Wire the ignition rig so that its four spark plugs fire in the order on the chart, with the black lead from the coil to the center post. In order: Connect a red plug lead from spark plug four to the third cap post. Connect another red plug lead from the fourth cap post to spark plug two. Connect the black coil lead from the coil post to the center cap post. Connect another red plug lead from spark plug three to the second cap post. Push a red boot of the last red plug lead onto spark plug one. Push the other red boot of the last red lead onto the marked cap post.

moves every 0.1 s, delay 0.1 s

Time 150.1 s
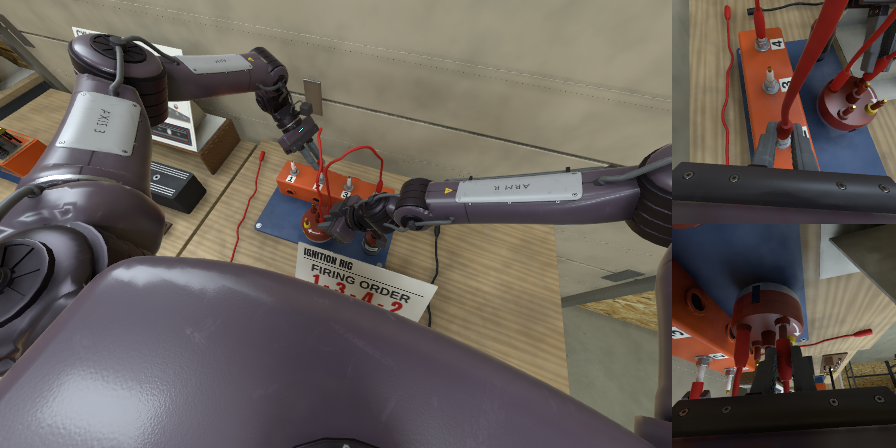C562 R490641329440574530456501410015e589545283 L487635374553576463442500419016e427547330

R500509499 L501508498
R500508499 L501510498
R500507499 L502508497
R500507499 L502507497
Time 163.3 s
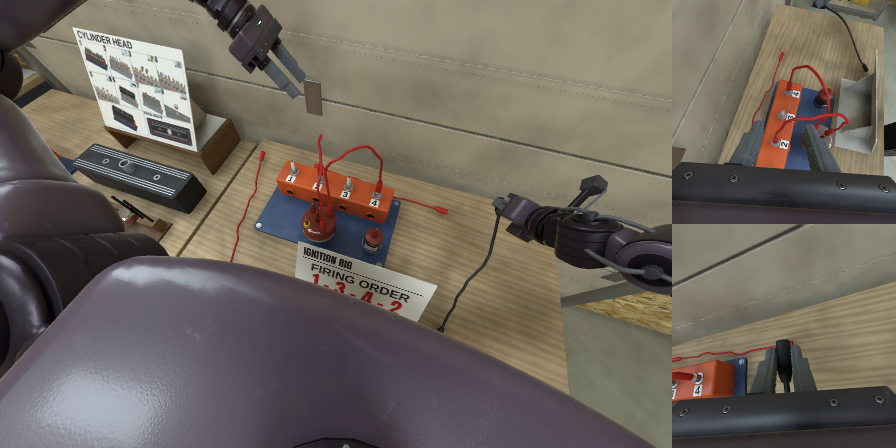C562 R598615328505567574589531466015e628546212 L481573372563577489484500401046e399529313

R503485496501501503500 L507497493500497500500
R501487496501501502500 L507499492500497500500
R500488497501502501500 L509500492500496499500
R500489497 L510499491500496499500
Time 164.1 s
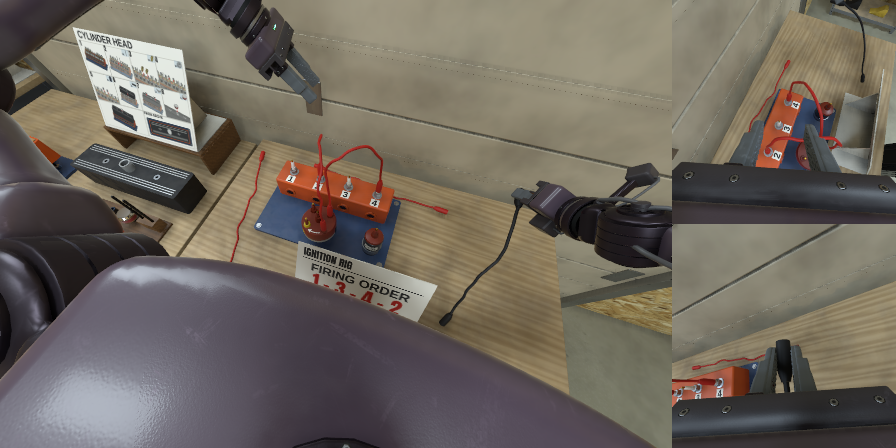C562 R599604326504566575585537463015e628545205 L489572366564576497496499400046e396532310

R499492496 L514499490500495500500
R499492496 L515499489500495500500
R499493497500501501500 L516499489500496500500
R500493497 L517500489500496500500
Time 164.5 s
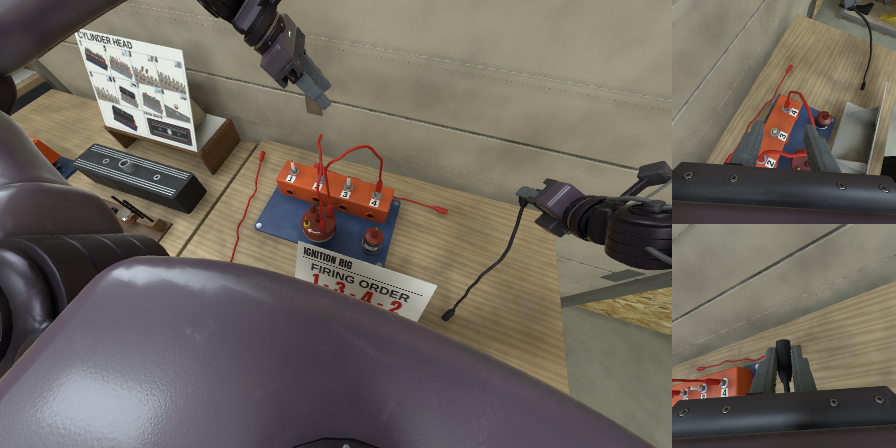C562 R599601325504565576584538462015e627545203 L496571362564577502503500400046e396532310

R500493497 L517500488500496500500
R499493497501500501500 L517499488500496499500
R499493497501501501500 L517499488500496499500
R499493497 L517499488501496500500
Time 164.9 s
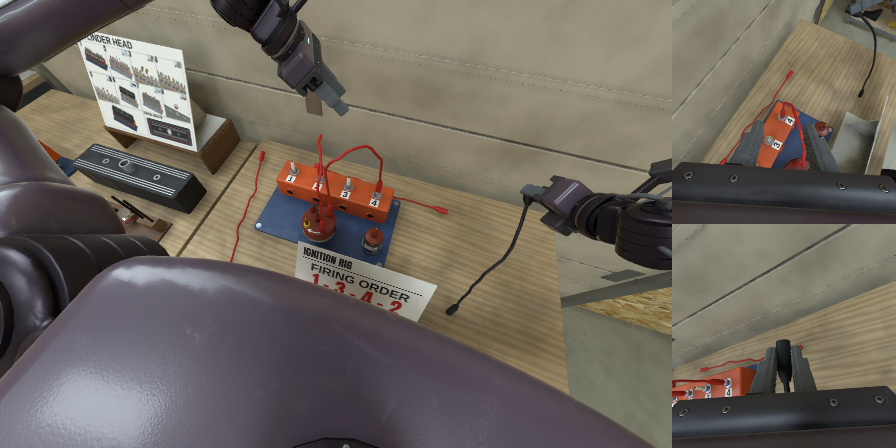C562 R599598324504565576583540462015e627545202 L504572357564576506509499400046e397532312

R499493497 L517499488500496500500
R500493497500501501500 L517499488500497500500
R500493497 L516499488500497500500e509493506
R500492497500501501500 L515499488500497500500
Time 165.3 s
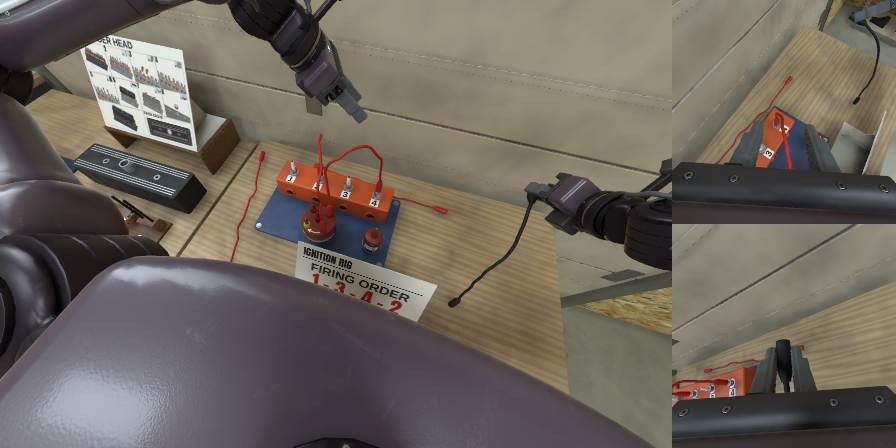C562 R599595323505564576582541461015e627545201 L512572353564577510515500401046e400531314

R500491498 L515499488500497500500
R500491498501501500500 L514500488500497500500
R500490498501502500500 L514500489
R500489498 L514499489500498499500
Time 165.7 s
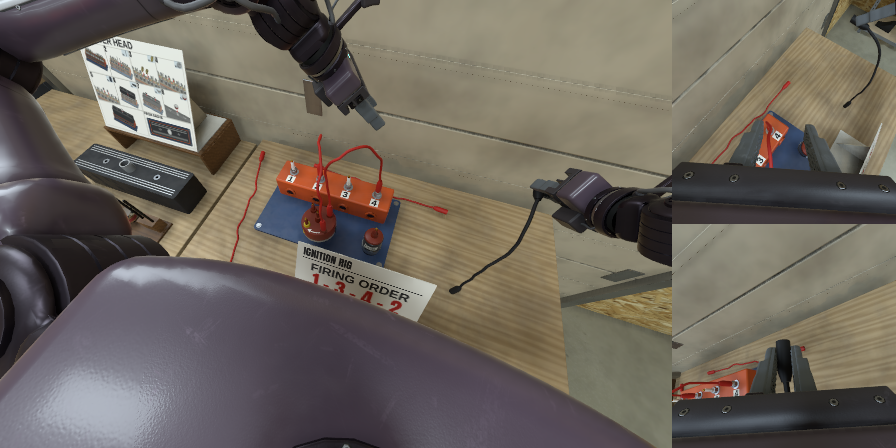C562 R599592322505564577581542460015e626545200 L519572348563577513520500402046e404529317

R500489499500501501500 L513500489500498499500
R501487500500502501500 L513501488500498500500
R503485501500502501500 L513502488500498500500e513493506
R504485502500502501500 L513503488
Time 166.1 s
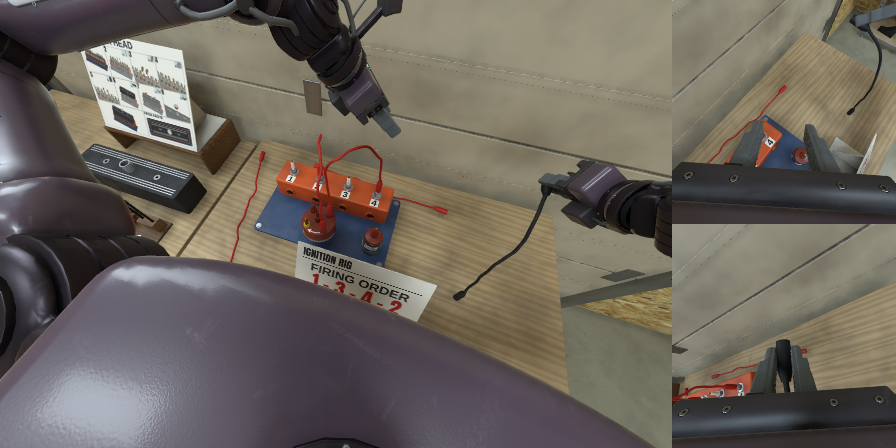C562 R600587322507564577580543458015e626544200 L525572343563577514523499403046e408527320

R505483503500502501500 L513505487500499500500
R506482504501503500500 L514506487500498500500
R506481504501503500500 L514507487500498500500
R506479505500503501500 L514508486500498500500
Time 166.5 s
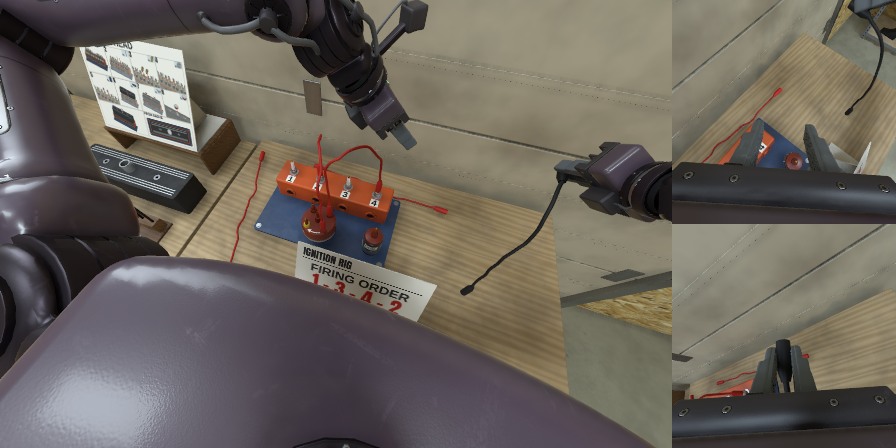C562 R603580324509563577578544455015e627542202 L532574338562577516525499403046e414525322

R507478506500503501500 L514509486
R508479506501503501500 L513509486501499500500
R509478507501504501500e500489510 L513510486e517496505
R509478507501504501500 L513510486500498499500
